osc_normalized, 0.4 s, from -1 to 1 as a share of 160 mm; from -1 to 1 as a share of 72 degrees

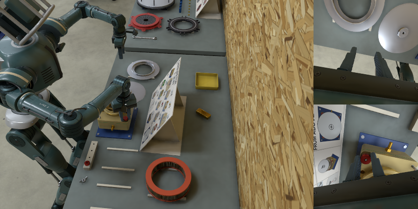R 470 -92 935, 0 0 -100, -90 -44 0, 24. L 373 360 982, 0 0 -100, 0 -100 0, 43. Base. Camera 743 -1135 2019, -8 72 -68, 99 10 -1

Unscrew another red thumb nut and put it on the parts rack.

[0.001, -0.002, 0.000, -0.003, -0.001, 0.627, 1.00, 0.000, 0.000, 0.000, 0.000, 0.000, 0.000, 0.22, 0.000, 0.000, 0.000]
